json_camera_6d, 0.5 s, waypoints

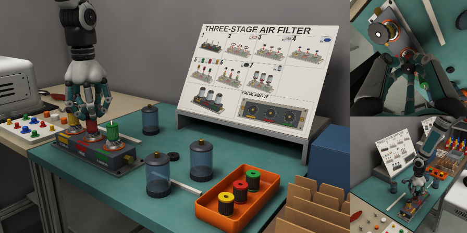R -231 -9 843, 3 94 33, 79 19 -59, 29, tips 0 -23 146, 19 -11 146, 17 14 146, -8 22 146, -23 -2 146. Base. Camera 391, -3 -94 -33
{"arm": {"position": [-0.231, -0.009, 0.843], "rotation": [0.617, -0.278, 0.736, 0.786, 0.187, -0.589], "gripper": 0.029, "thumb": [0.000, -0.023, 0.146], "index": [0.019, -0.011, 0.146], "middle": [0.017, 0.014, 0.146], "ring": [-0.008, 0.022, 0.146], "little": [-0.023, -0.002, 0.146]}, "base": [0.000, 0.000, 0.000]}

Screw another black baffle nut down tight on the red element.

{"arm": {"position": [-0.231, -0.008, 0.842], "rotation": [0.996, 0.004, -0.093, -0.088, 0.336, -0.938], "gripper": 0.012, "thumb": [0.000, -0.010, 0.140], "index": [0.008, 0.007, 0.137], "middle": [-0.004, 0.010, 0.137], "ring": [-0.010, -0.002, 0.136], "little": [-0.003, -0.011, 0.137]}, "base": [0.000, 0.000, 0.000]}
